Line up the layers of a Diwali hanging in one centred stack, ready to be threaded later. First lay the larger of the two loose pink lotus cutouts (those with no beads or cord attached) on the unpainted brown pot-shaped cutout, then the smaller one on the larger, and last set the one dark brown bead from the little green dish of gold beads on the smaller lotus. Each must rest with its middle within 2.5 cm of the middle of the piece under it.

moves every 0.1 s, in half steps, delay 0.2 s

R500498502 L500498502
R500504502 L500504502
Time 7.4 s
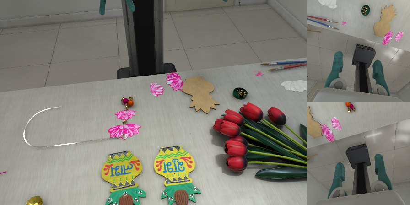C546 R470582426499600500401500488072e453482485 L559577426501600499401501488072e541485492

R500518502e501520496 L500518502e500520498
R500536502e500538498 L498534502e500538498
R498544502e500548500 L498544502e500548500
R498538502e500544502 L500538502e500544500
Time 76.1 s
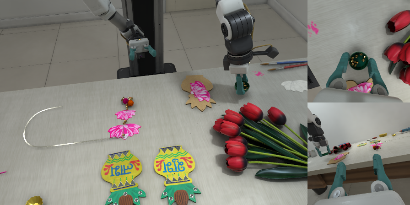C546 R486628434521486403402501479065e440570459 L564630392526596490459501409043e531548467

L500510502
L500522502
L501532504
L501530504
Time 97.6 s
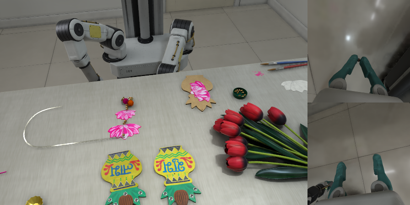C546 R436738432508577436401500488065e413624476 L507811466499600499488501599006e510682474

R502456502e500456500 L500456500e500458500
R502454502e502454500 L500456500e500456500
R500456502e500458500 L500458500e500460500
R500460500e498462498 L500460500e500462502
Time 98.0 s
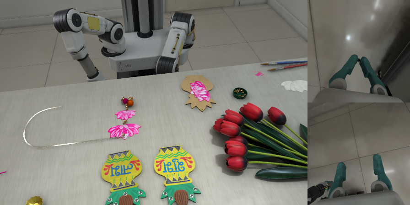C546 R436728432508577436401500488065e413614476 L507801466499600499488501599006e510672473

R500458500e498460498 L500458502e500460500
R502452500e500454500 L500454500e500456500
R502454502e500456500 L500456500e502458500
R500454500e500456500 L500454500e500456500
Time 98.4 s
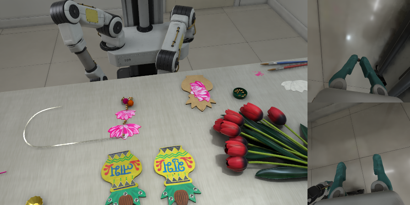C546 R436719432508577436401500488065e413605476 L507793466499600499488501599006e509663474

R500456500e500456500 L502454502e500456500
R500456500e500458500 L502456500e500458500
R502458502e500458500 L500458500e500460500
R502456502e500458500 L500458500e500460500
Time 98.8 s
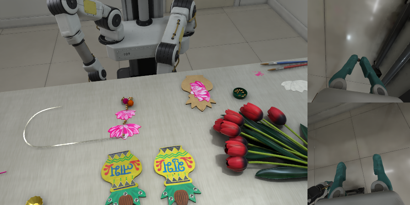C546 R436710432508577436401500488065e413596476 L507784466499600499488501599006e509654473

R502456502e500458500 L500458500e500460500
R500460500e498460498 L500460500e502462500
R500460500e498462498 L500460500e502462500
R500458500e500460498 L500458502e502460500
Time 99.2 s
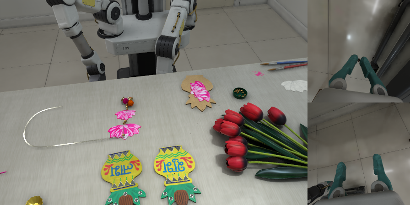C546 R436702432508577436401500488065e413588476 L507775466499600499488501599006e509646474

R502452502e502454502 L500454502e500456500
R502456502e500458500 L500458500e502460500
R500456502e500458500 L502456500e502458500
R500456500e500458498 L502456500e502458500
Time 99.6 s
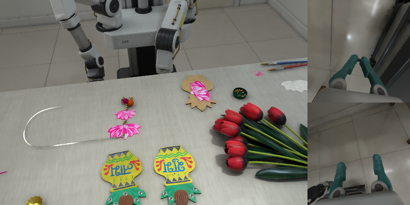C546 R436693432508577436401500488065e413579476 L507767466499600499488501599006e509637474

R502452500e500454500 L500454500e500456500
R502456500e500458498 L500456500e500458500
R500456502e500458500 L500456502e500458500
R500456502e500458500 L500458500e500458500
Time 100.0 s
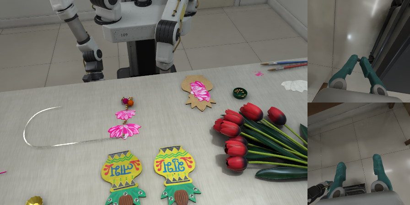C546 R436684432508577436401500488065e413570476 L507758466499600499488501599006e510628474

R502454502e500456500 L500456500e500458500
R502456500e500458500 L502456500e500458500
R502460500e498462498 L502458502e500460500
R500458502e500460500 L500458502e500460500
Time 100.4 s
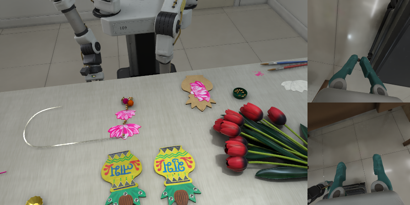C546 R436676432508577436401500488065e413561476 L507749466499600499488501599006e509620474

R500456502e500458500 L500458500e502460500
R502454502e500456500 L500456500e502458500
R502456500e500456498 L500456500e502458500
R502456500e500458500 L500456502e500458500
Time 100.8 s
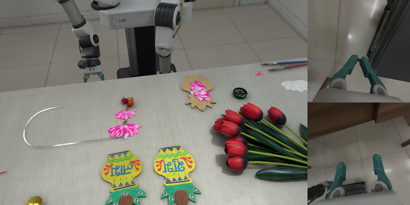C546 R436667432508577436401500488065e413553476 L507741466499600499488501599006e509611474

R500456500e500458500 L502458502e502458500
R500456502e500458500 L502458500e502460500
R502460502e498462498 L500460500e502462500
R502464502e497466495 L500464500e502466502
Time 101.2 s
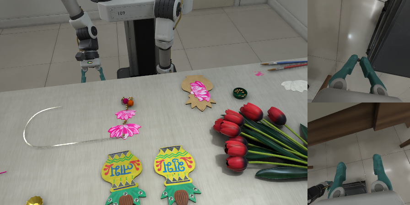C546 R436658432508577436401500488065e413544476 L507732466499600499488501599006e509603474

R502470502e497472493 L502472502e502474502
R502478502e499480494 L502478502e502480502
R502486502e500486498 L500486502e502486500
R500492500 L500492500e500492500
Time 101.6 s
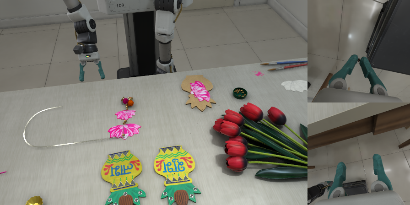C546 R436652432508577436401501488065e413537476 L507726466499600499488501599006e510596474

Le502498498
hold
hold
R502496502
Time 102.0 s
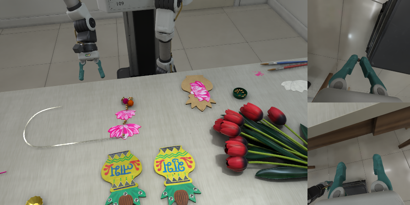C546 R436651432508577436401500488065e413536475 L507725466499600499488501599006e510594474

hold
L500488500
L500472498
L501450494500496500500
L506426491500490500500
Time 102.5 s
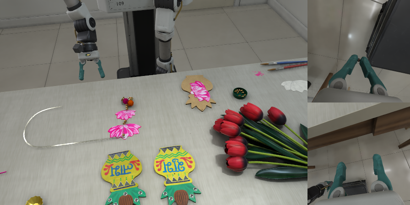C546 R436651432508577436401500488065e413536475 L507723466499600499488501599006e510593474

L508410487500484500500
L511402486500480500500
L513404486500478502500
L517408485500478502500
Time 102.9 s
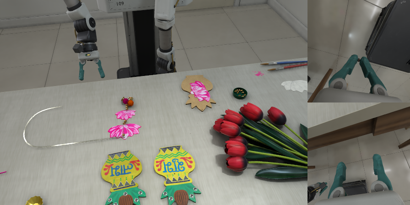C546 R436651432508577436401500488065e413536475 L508708463499600498480502598006e509580471

L517412483502478500500
L515412482502478500500
L513410482500480500500
L513406482500480500500
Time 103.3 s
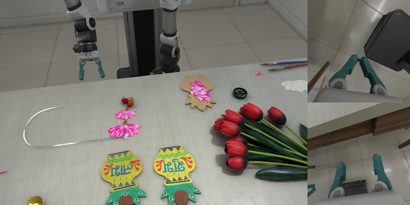C546 R436651432508577436401500488065e413536475 L511689460499600498465502594006e514561470

L511406484502478502500
L511408486502478502500
L511410486500478502500
L508410487500478500500
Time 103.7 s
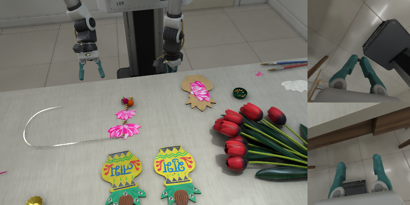C546 R436651432508577436401500488065e413536475 L514670456498600497452502587006e520544475

L506408489500476502500
L506408489500476502500
L509408485500476502500
L507408483500478502500
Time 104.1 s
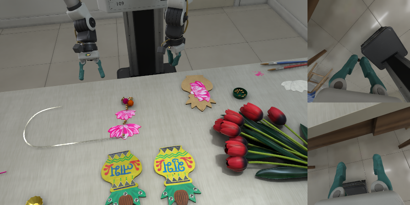C546 R436651432508577436401500488065e413536475 L515652453498600496438502579006e526529484

L508416479500478502500
L509426471500476502500
L511440459500476502500
L515456452500478502500
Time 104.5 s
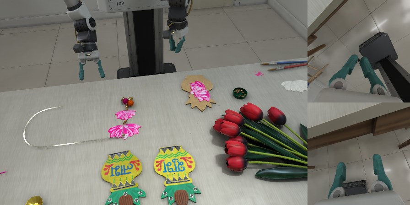C546 R436651432508577436401500488065e413536475 L517634449498600494426502568006e529518495

L520470443498478502500
L522480435496478501500
L521490427496478501500
L524500421498478502500
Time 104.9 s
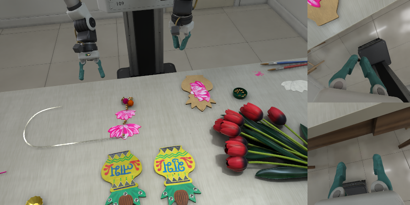C546 R436651432508577436401500488065e413536475 L520626439497600493416502555006e531517497

L527504417496478501500
L524506421496478501500
L524504421496478501500
L522506423496478501500
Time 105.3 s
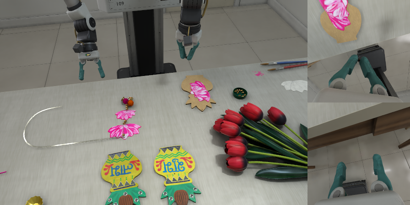C546 R436651432508577436401500488065e413536475 L525626422498600491409502541006e532523489

L521508428496482501500
L517510440496488501500
L515510450496492501500
L512510453498494500500
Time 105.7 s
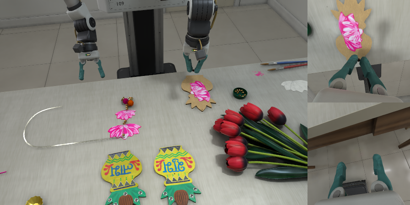C546 R436651432508577436401500488065e413536475 L529628407498599490404501528006e532532480

L512512453498496500500
L512512453498496500500
L510508463498496500500
L507504481
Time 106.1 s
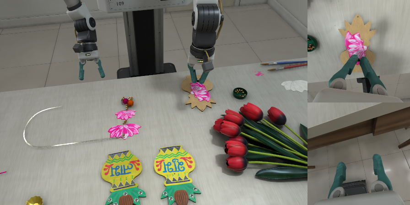C546 R436651432508577436401500488065e413536475 L532630397498599489403501524006e533542474

hold
hold
hold
L500498502
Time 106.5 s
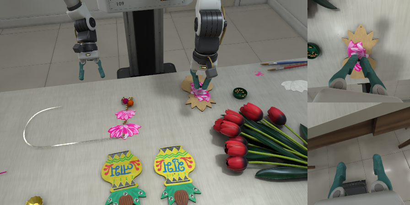C546 R436651432508577436401500488065e413536475 L533631393499599488403501523006e533548472

hold
hold
L501496504
hold
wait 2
